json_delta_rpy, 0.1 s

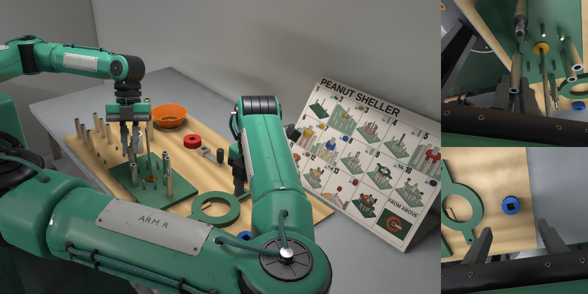R 483 -381 150, 0 0 -100, -17 -98 0, 70. L 456 2 125, -31 -31 -90, 70 -72 0, 15. Camera -71 -777 723, 63 55 -54, 66 -75 1

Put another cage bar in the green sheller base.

{"left": {"position": {"x": 0.2, "y": 0.1, "z": -0.3}, "grip": 0.10}}
